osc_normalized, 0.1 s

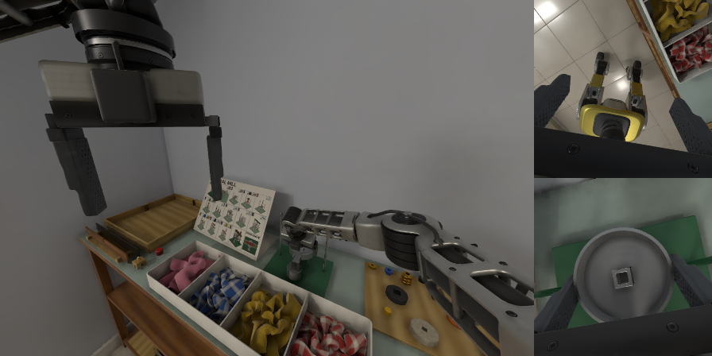R 641 -326 928, 35 -37 -86, -72 -69 0, 95. L 340 32 1315, 0 0 -100, 0 -100 0, 110. Base. Camera 129 -27 1393, 91 -28 -30, -29 -96 0

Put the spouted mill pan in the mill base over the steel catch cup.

[0.000, 0.000, -0.013, 0.000, 0.000, 0.000, -0.54, 0.000, 0.000, 0.000, 0.000, 0.000, 0.000, -1.00, 0.000, 0.000, 0.000]
